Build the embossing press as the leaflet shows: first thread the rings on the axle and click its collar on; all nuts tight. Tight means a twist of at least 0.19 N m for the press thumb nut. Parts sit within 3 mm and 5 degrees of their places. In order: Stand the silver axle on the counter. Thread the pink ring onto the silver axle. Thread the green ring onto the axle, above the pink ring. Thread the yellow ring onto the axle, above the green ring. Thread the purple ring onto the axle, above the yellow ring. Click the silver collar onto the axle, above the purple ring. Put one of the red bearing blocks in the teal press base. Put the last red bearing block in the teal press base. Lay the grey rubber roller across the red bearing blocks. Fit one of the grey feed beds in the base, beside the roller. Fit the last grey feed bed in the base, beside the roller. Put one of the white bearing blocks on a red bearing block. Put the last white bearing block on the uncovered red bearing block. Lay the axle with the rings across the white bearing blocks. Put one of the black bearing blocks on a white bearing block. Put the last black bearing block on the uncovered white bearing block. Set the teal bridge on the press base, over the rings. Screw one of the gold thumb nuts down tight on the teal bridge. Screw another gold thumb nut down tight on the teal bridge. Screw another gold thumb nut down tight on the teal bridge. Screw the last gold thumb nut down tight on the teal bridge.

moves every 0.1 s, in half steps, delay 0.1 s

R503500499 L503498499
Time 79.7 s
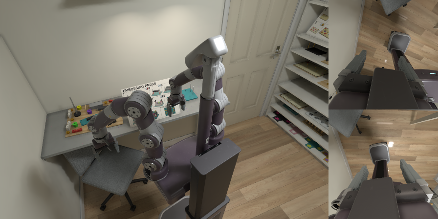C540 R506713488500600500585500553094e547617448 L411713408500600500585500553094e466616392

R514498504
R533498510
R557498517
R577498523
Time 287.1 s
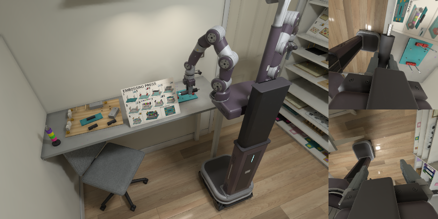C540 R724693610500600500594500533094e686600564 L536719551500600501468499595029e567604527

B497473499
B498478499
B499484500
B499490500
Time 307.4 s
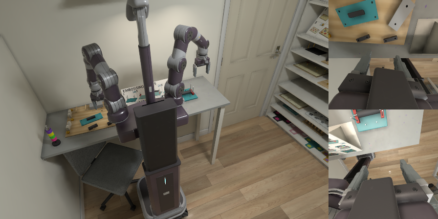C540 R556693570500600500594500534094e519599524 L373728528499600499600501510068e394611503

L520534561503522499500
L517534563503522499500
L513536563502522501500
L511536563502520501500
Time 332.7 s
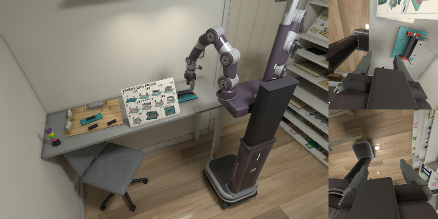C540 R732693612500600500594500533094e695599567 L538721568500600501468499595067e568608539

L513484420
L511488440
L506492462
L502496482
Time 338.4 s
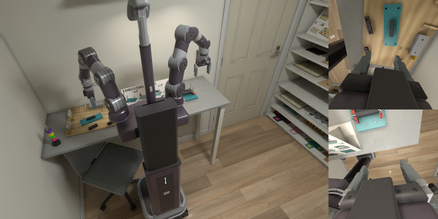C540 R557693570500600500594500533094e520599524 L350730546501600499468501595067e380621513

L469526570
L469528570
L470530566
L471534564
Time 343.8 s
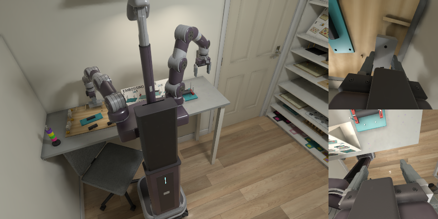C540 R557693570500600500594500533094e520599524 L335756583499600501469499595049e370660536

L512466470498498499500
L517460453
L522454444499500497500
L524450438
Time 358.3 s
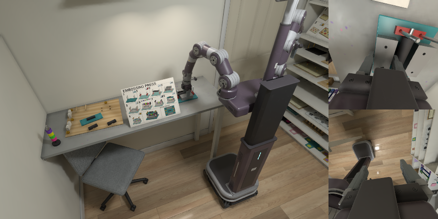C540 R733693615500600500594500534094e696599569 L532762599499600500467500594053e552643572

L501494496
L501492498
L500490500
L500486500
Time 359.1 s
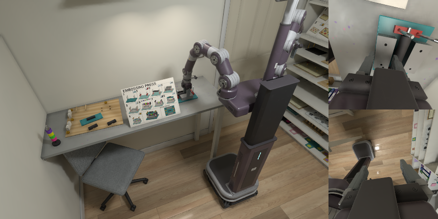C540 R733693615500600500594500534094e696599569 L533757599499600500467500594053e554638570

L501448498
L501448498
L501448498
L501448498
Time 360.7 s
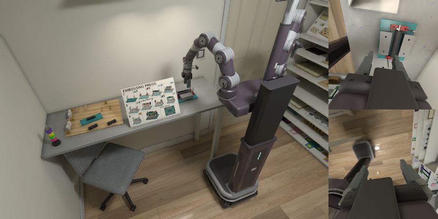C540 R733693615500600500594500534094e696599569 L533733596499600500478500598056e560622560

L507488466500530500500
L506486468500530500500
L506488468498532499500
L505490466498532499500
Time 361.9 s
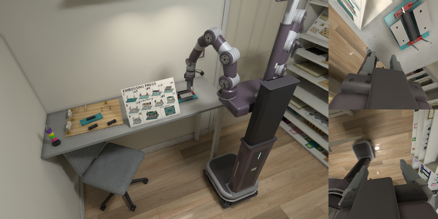C540 R733693614500600500594500534094e696599569 L537726575500600501548500588044e566612546

L504488468498532499500
L504488468500532500500
L506488468500530500500
L506488468498530499497
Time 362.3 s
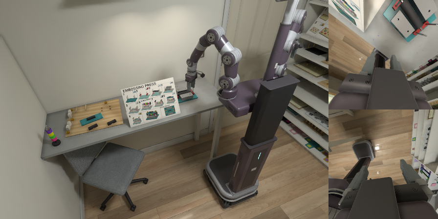C540 R733693614500600500594500534094e696599569 L538723569500600501568500574044e568609541

L506488468498530499500
L507488466500530500497
L507490466500532500500
L504490468498532499500
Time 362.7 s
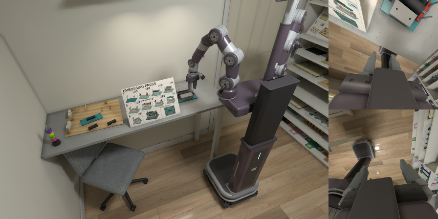C540 R733693614500600500594500534094e696599569 L540721562500600501583500555040e571607536

L504488468498530499500
L504488468500528500500
L506492477500522500500
L502494486498514499503
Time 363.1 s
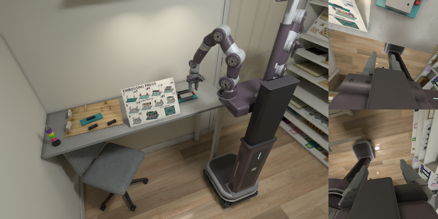C540 R733693614500600500594500534094e696599569 L541719555500600501593500536040e574605532

L501496492
L499500497500502500496
hold
hold
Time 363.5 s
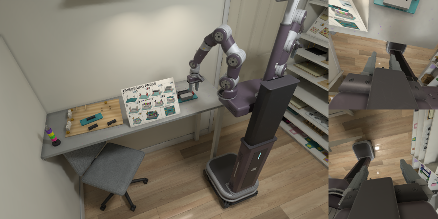C540 R733693614500600500594500534094e696599569 L541719555500600500594500533039e574605531

L501498498
hold
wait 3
L498500499
L497500501
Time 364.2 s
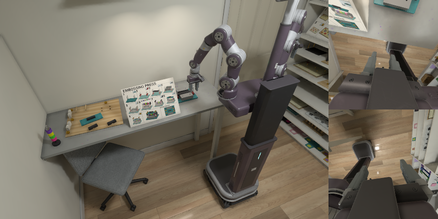C540 R733693614500600500594500534094e696599569 L541719555500600500594500534039e574605531

hold
hold
hold
B500501500
B501506500
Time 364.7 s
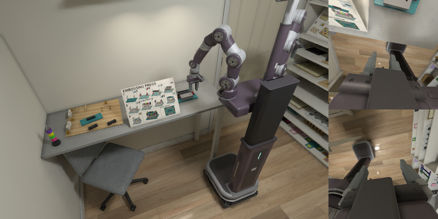C540 R733693614500600500594500534094e696599569 L541719555500600500594500534039e574605531

B501512500
B501518500
B502524500
B503530500
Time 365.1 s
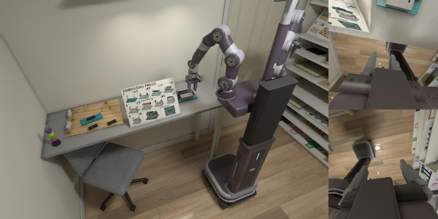C540 R728693613500600500594500534094e688599566 L536718554500600500594500533039e566605529

B504536500
B504541500
B504546500
B505550500
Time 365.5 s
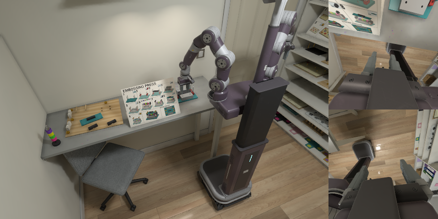C540 R711693609500600500594500534094e671599562 L519719549500600500594500534039e549605525

B506555500
B506559500
B506562500
B506565500
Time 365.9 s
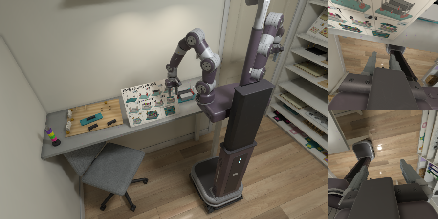C540 R687693603500600500594500534094e646599556 L495719543500600500594500534039e524605519

B506568500
B506569500
B507570500
B507571500
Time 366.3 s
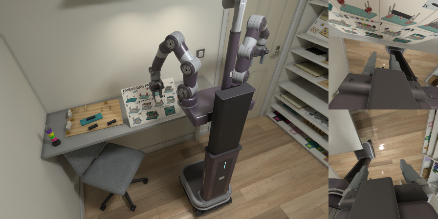C540 R657693595500600500594500534094e616599548 L465719536500600500594500534039e494605511

B507571500
B507572500
B507571499
L499500497 B507569499
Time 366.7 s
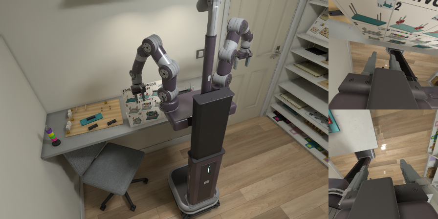C540 R626693587500600500594500534094e585599541 L434719528500600500594500533039e464605504

B506568500
B506565500
B506562500
B506559500
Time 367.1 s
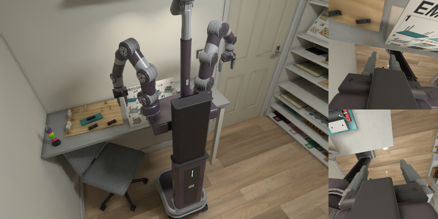C540 R597693580500600500594500534094e557599534 L405719521500600500594499533039e435605496

B505555500
B505551500
B505547500
B504542500
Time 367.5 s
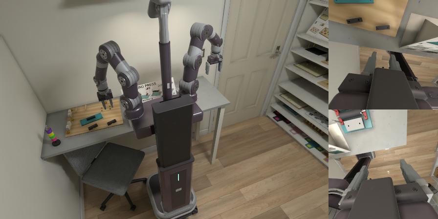C540 R574693574500600500594500534094e535599528 L382719515500600500594499533039e413605491

B503536500
B503530500
B502524500
B502519500
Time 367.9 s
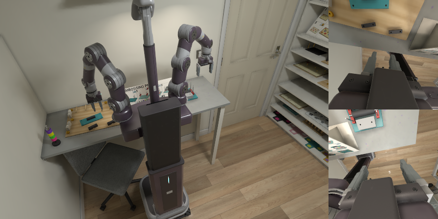C540 R559692570500600500594500534094e521599524 L367719511501600501594499533039e400605487

B501512500
B501506500
hold
hold
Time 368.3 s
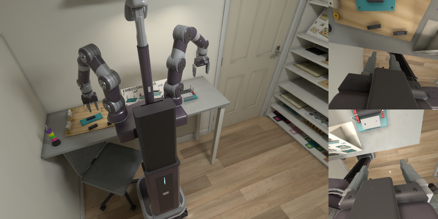C540 R555693569500600500594500534094e518599524 L363719510500600500594499533039e396605487

hold
hold
hold
L494500498
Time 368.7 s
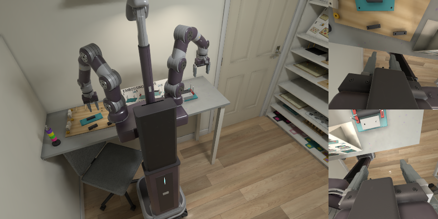C540 R556693569500600500594500534094e518599524 L364719510500600500594500533039e396605487

L482504503500502500500
L466510508500504500500
L447516514500506500500
L434518516500508500500
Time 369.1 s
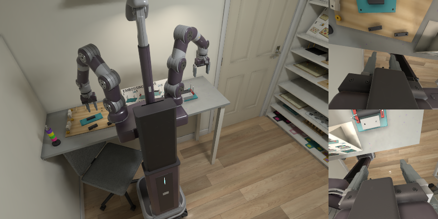C540 R556693569500600500594500534094e518599524 L358720512501600500595499531039e390607490

L425518517500510500500
L424520519499510502500
L425518517501510503500
L427516516501508503500
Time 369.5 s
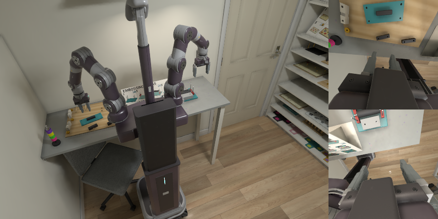C540 R555693569500600500594500534094e518599524 L342725516501600500597499524039e378614495

L427518518499508502500
L425518517499510502500
L425518517501510503500
L425520516501508503500
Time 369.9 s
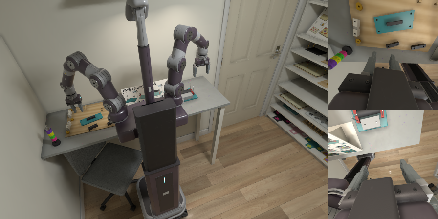C540 R555693569500600500594500534094e518599524 L326729520501600500598499518039e366623498

L427524512501508503500
L430530509501508503500
L434536504
L435542498
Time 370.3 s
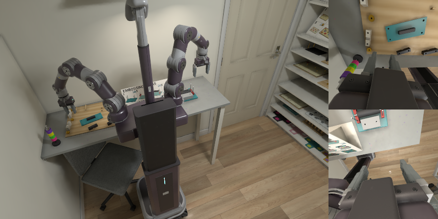C540 R555693569500600500594500534094e518599524 L310735522501600500599499512039e356634501

L439546495
L446552493
L463562496
L480566498
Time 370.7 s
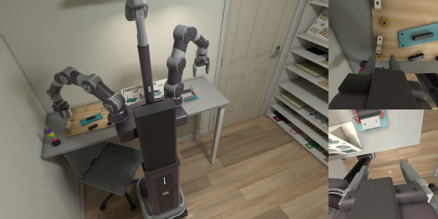C540 R555693569500600500594500534094e518599524 L297747522501600500599499512039e347649501

L494552498
L500532500
L502514501
L503502499
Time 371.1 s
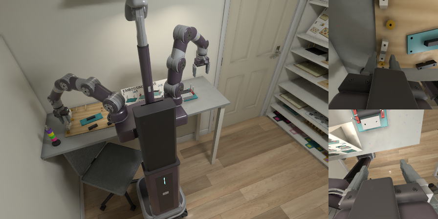C540 R555693569500600500594500534094e518599524 L296757522501600500599499512039e345655502

hold
hold
hold
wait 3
L503496497
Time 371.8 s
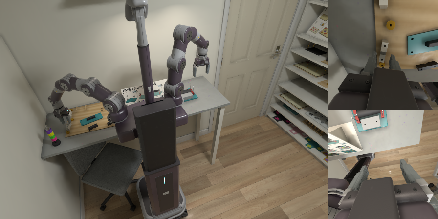C540 R555693569500600500594500534094e518599524 L296757522500600500599500512039e345655502

hold
L503498499
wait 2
L501502498
L500508500
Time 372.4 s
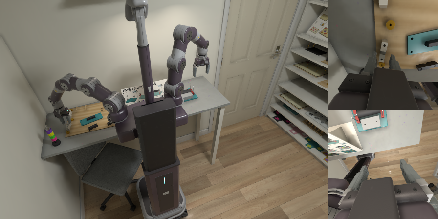C540 R555693569500600500594500534094e518599524 L296757522500600500599500512039e345655502

L500510500
L502508501
L502508501
L502508501
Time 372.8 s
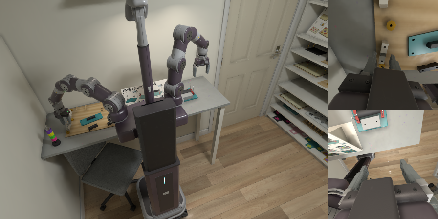C540 R555693569500600500594500534094e518599524 L296759522500600500599500512039e345657502

L501508498
L501508498
L501508498
L502508501
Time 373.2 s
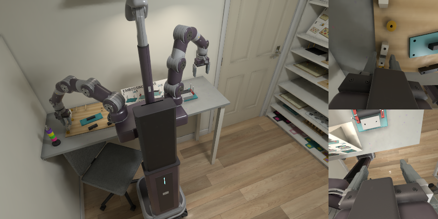C540 R555693569500600500594500534094e518599524 L295762522500600500599500512039e344659502

L502510501
L501510498
L501508498499498502500
L500508500
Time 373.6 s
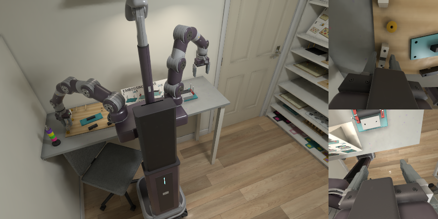C540 R555693569500600500594500534094e518599524 L295764522500600500599500512039e344661503

L502504501500500500500
hold
hold
L501498498500500500461
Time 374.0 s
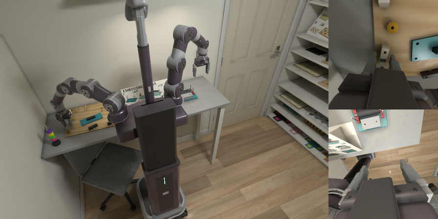C540 R555693569500600500594500534094e518599524 L295765523500600500599500513039e344662503

hold
hold
hold
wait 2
L503492499
